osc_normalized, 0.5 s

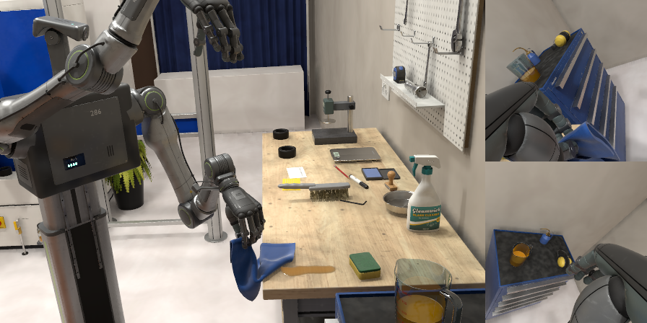R 700 94 689, 0 0 -100, 100 0 0, 114, tips 18 -13 147, 25 124 148, 5 125 149, -15 125 145, -33 123 122. L 590 230 103, 19 -4 -98, -96 18 -20, 0, tips 20 -49 146, 24 -67 149, 5 -64 148, -15 -62 145, -33 -63 130. Camera 1547 -600 836, -70 62 -35, 68 73 -6

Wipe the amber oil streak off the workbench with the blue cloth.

[0.001, 0.001, -0.001, 0.000, 0.000, 0.000, -1.00, 0.000, 0.000, 0.000, 0.000, 0.000, 0.000, 0.000, 0.000, 0.000, 0.000, 0.000, 0.000, 0.000, 0.000, 0.000, 0.248, 0.228, -0.284, 0.006, -0.163, 0.489, 1.00, 0.000, 0.000, 0.000, 0.000, 0.000, 0.000, 0.000, 0.000, 0.000, 0.000, 0.000, 0.000, 0.000, 0.000, 0.000]
